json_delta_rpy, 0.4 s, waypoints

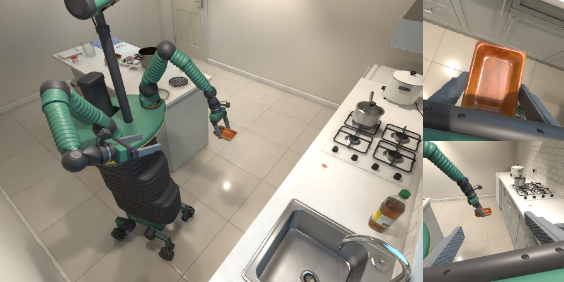R 392 -308 1417, 40 86 -32, 92 -35 19, 110. L 533 213 1095, 37 -8 -92, -20 -98 0, 88. Base. Camera 860 -865 2054, -26 69 -68, 93 36 0

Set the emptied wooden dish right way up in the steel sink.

{"right": {"position": {"x": 1.1, "y": -1.8, "z": -0.8}, "rotation": {"roll": 0.1, "pitch": 0.0, "yaw": 0.1}}, "left": {"position": {"x": 0.8, "y": -1.4, "z": 0.1}, "rotation": {"roll": 0.1, "pitch": 0.0, "yaw": 0.0}, "grip": 0.68}, "base": {"forward": 115.8, "left": -34.7, "turn_left": -4.8}}
